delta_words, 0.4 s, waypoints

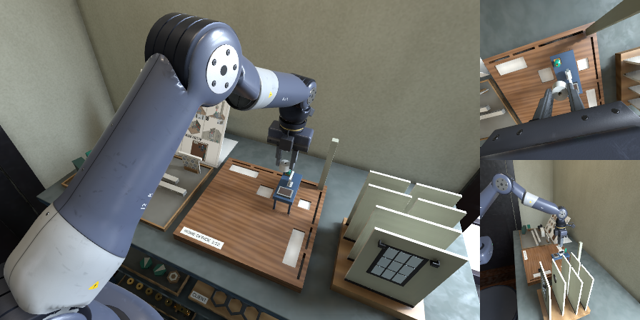R 137 485 558, 0 100 0, 92 0 -40, 29. Base. Camera 660, 1 65 76, 100 -1 0

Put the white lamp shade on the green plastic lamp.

R right 12 down 2 away 15 close 3 B500500500
